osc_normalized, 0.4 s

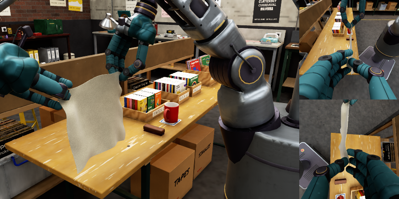R 311 526 346, -12 41 -90, 69 69 22, 0, tips 0 -15 232, 37 2 233, 0 10 236, -37 -1 232. L 116 726 336, 57 -58 -57, -71 -70 0, 0, tips 0 11 231, 37 2 232, 0 -16 238, -37 -3 232. Camera -665 612 580, 92 -19 -33, -20 -98 1

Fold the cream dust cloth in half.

[0.144, 0.090, -0.277, -0.015, -0.004, 0.007, 1.00, 0.000, 0.000, 0.000, 0.000, 0.000, 0.000, 0.000, 0.000, 0.000, 0.000, 0.000, 0.000, 0.135, 0.099, -0.217, -0.001, 0.012, 0.013, 1.00, 0.000, 0.000, 0.000, 0.000, 0.000, 0.000, 0.000, 0.000, 0.000, 0.000, 0.000, 0.000]
